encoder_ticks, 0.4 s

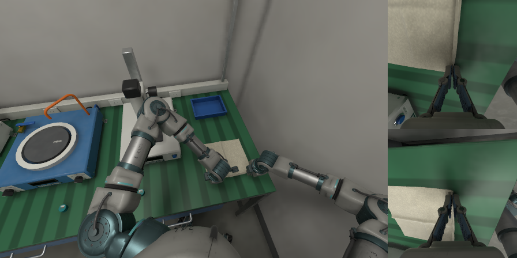R joints 93 33 -113 105 76 -61 130, 486 -107 819, 15 9 -98, -80 -57 -18, 2. L joints 103 16 -125 119 76 -65 51, 374 60 822, 13 11 -99, -80 -57 -17, 3. Torso joints 342. Base. Camera 85 28 1636, 53 23 -81, 40 -92 0
3104,2426,766,3238,2916,1360,3531,2,3221,2231,630,3401,2912,1305,2628,3,342,0,0,2048

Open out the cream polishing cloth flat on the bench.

3105,2426,767,3239,2917,1359,3531,22,3220,2230,630,3401,2912,1304,2628,22,342,0,0,2048
